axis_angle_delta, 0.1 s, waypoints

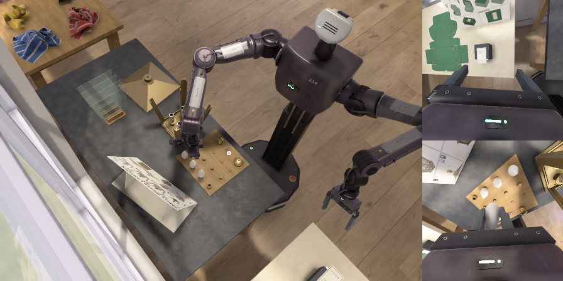R 539 -230 220, -14 13 -98, -68 -73 0, 31. L 450 425 397, 41 22 -88, -27 -90 -35, 110. Base. Camera 1126 221 1725, -40 -26 -88, -64 77 7

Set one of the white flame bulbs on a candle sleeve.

right position: -3.7 -11.4 6.5; rotation: -0.01 0.02 1.00 15.4; gripper: 0.0
left position: 0.0 0.0 0.0; rotation: -0.21 0.12 0.97 0.3
base: 0.0 0.1 0.0
